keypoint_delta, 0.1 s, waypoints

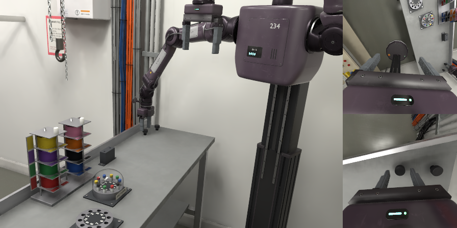R -119 577 1617, 0 100 0, 50 0 86, 56. L 89 61 899, 0 100 0, -67 0 75, 110. Base. Camera 1424, 2 29 96, 100 -6 0

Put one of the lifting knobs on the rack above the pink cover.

R501517500499500501499499501 L500500500500500500500500500 B500500500
